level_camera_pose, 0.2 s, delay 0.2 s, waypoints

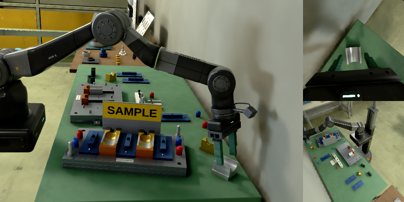R 253 493 833, 18 97 -15, -66 0 -75, 68. Base. Camera 1412, 2 37 93, 100 -6 0
R563623458518597485434500425068 B500500500

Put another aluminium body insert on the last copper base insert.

R563630458518597484433500425068
